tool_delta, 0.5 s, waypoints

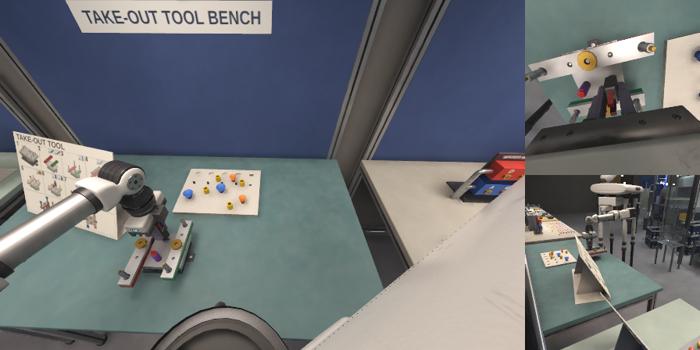R -297 520 297, 0 100 0, 3 0 100, 21. Base. Camera 628, 0 70 72, 100 0 0

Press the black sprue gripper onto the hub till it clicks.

R500501514500500500479 B500500500
